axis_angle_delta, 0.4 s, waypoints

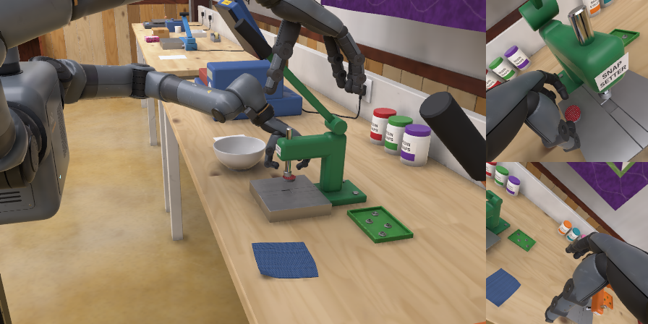R 524 -306 371, 0 0 -100, 100 0 0, 96, tips 17 -13 122, 29 106 124, 6 107 125, -18 107 121. L 644 87 60, -2 -14 -99, -99 16 0, 25, tips 18 -19 108, 27 -76 110, 6 -44 74, -13 -40 67. Camera 257 -935 524, 24 89 -38, 97 -26 0

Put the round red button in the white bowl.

right position: 0.0 0.0 0.0
left position: 0.8 -0.9 -0.8; rotation: 0.06 0.06 1.00 7.1; gripper: 2.8; thumb: -0.1 0.2 0.0; index: 0.0 0.0 -0.2; middle: 0.0 0.0 0.0; ring: 0.0 0.0 0.0
